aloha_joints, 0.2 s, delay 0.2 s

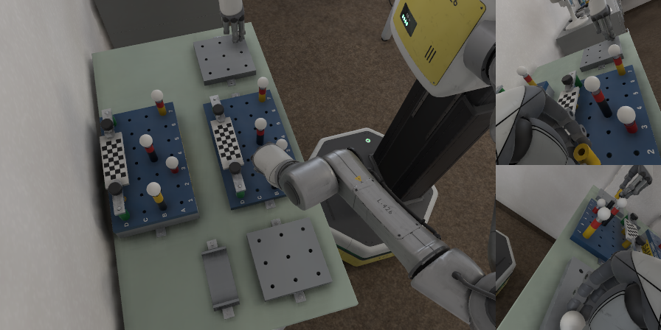R joints 35 89 -58 120 115 -45 -64, 449 -372 51, 0 0 -100, 9 100 0, 25, tips 15 29 135, 26 71 136, 6 70 136, -11 44 71. L joints 56 71 -75 133 71 -35 13, 486 140 110, -10 -12 -99, -42 91 -7, 11, tips 16 -35 134, 26 -66 136, 7 -59 135, -11 -45 63. Torso joints 729. Base. Camera 656 526 946, -12 -44 -89, -96 26 0
[0.972, 1.247, -1.301, 2.327, 1.231, -0.616, 0.225, 0.10, 0.016, -0.035, 0.134, 0.026, -0.066, 0.136, 0.007, -0.059, 0.135, -0.011, -0.045, 0.063, 0.619, 1.556, -1.016, 2.088, 2.009, -0.780, -1.119, 0.24, 0.015, 0.029, 0.135, 0.026, 0.071, 0.136, 0.006, 0.070, 0.136, -0.011, 0.044, 0.071, 0.729, 0.000, 0.000, 0.000]

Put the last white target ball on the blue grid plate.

[0.952, 1.234, -1.307, 2.314, 1.207, -0.609, 0.223, 0.00, 0.016, -0.041, 0.132, 0.026, -0.063, 0.135, 0.007, -0.056, 0.134, -0.011, -0.045, 0.063, 0.618, 1.554, -1.017, 2.088, 2.005, -0.778, -1.118, 0.09, 0.016, 0.038, 0.133, 0.025, 0.067, 0.135, 0.006, 0.068, 0.135, -0.011, 0.044, 0.068, 0.729, 0.000, 0.000, 0.000]
